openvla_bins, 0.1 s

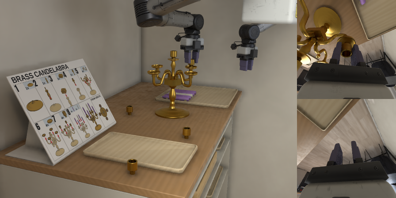R 481 -154 1618, -1 96 26, 79 -15 59, 28. L 199 -179 1523, -1 97 26, 90 -10 41, 29. Base. Camera 1321, 1 -97 -26

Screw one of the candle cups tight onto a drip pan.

128 128 128 128 128 128 76 128 128 128 127 166 138 0 128 128 128
